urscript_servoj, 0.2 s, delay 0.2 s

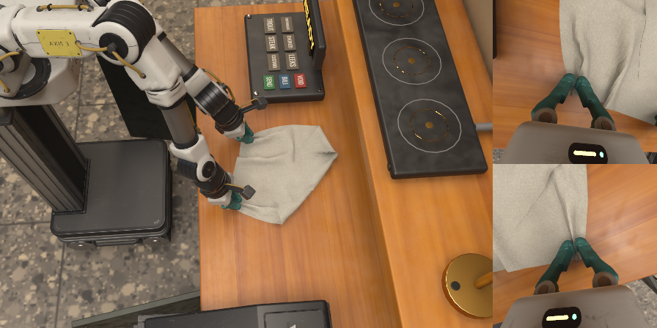R joints 11 69 -19 94 112 20 69, 492 -384 915, 40 -9 -91, -22 -98 0, 2. L joints -49 95 -15 31 -6 37 53, 534 -203 915, 43 -3 -90, -7 -100 0, 2. Torso joints 850. Camera 492 -832 2013, 3 45 -89, 100 -7 0
servoj([0.1932, 1.2104, -0.3373, 1.6358, 1.9571, 0.3508, 1.2097]) # right
rq_move(249) # right
servoj([-0.8471, 1.6634, -0.2691, 0.5364, -0.1063, 0.6381, 0.9198]) # left
rq_move(249) # left
set_torso([0.850])

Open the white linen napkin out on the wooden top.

servoj([0.1990, 1.1716, -0.3281, 1.6633, 1.9082, 0.3381, 1.2436]) # right
rq_move(238) # right
servoj([-0.8603, 1.5976, -0.2682, 0.6347, -0.1061, 0.6065, 0.9171]) # left
rq_move(240) # left
